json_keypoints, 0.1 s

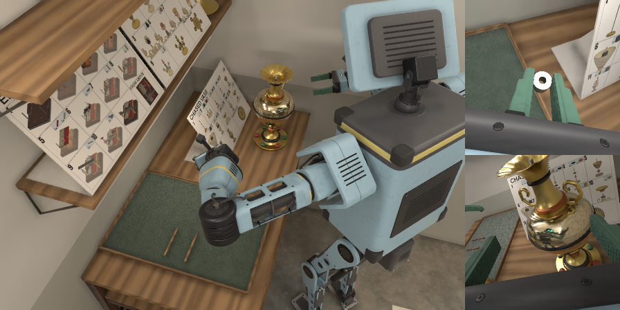R 462 -95 324, 53 81 -25, 79 -58 -20, 110. L 439 449 229, 76 10 -64, 12 -99 -1, 21. Base. Camera -439 818 1274, 58 -34 -74, -51 -86 -1
{"right": {"points": [399.0, -192.8, 354.8, 410.8, -58.1, 337.1, 513.5, -132.8, 311.5]}, "left": {"points": [347.6, 437.5, 305.9, 441.5, 428.9, 228.9, 436.6, 469.2, 229.1]}, "base": [0.0, 0.0, 0.000]}

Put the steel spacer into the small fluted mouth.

{"right": {"points": [399.0, -192.8, 354.9, 410.9, -58.1, 337.1, 513.6, -132.8, 311.6]}, "left": {"points": [340.2, 418.6, 331.6, 431.8, 407.7, 254.2, 432.1, 427.8, 254.3]}, "base": [0.0, -0.1, 0.000]}
